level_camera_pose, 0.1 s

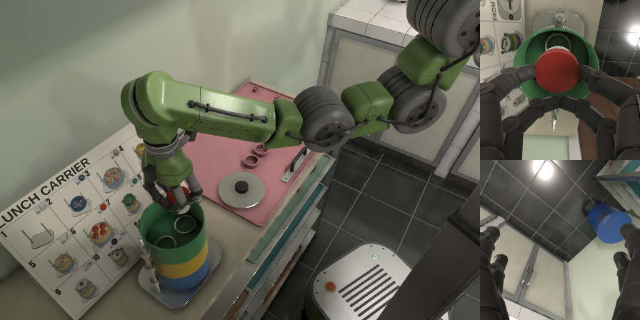R 676 657 1162, 0 100 0, -99 0 -12, 126, tips 18 -74 147, 18 74 147, -18 74 147, -18 -74 147. L -134 594 458, 0 100 0, 85 0 -53, 42, tips 18 26 146, 18 -32 146, -18 -5 141, -18 6 140. Base. Camera 859, 0 72 69, 100 0 0
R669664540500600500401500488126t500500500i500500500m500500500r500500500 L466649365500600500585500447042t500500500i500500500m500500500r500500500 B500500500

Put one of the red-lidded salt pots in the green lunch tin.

L467652365499600499585500447027t500475491i500537487m500513493r500488494
